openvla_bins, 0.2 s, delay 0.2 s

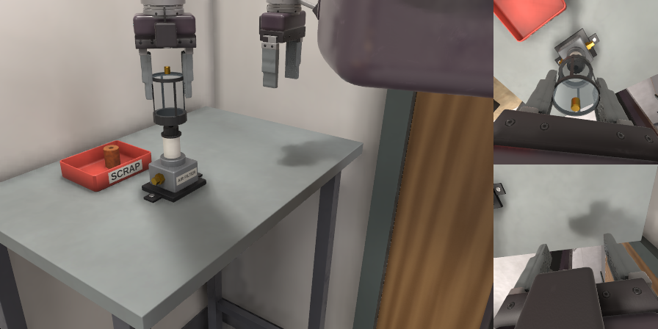R 69 -175 891, -1 91 41, 53 -35 77, 80. L -133 -126 760, -1 91 41, 98 -7 19, 54. Base. Camera 389, 1 -91 -42

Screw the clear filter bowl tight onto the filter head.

128 128 128 128 128 128 216 128 131 129 128 128 128 119 128 128 128
